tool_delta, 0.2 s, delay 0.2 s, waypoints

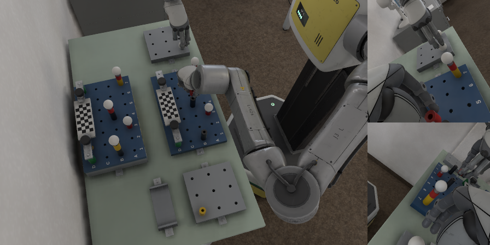R -9 866 817, 0 100 0, 27 0 -96, 41, tips 14 22 135, 25 79 136, 6 79 136, -10 43 71. L 28 833 551, 1 100 0, 51 -1 -86, 12, tips 16 -35 134, 26 -64 136, 7 -63 136, -11 -45 64. Base. Camera 946, 0 89 46, 100 0 0

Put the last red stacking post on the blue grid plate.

R500500500500500500501t500501500i500500500m500499500r500500500 L501500510501500500488t501492498i499505499m500504499r500500500 B500500500
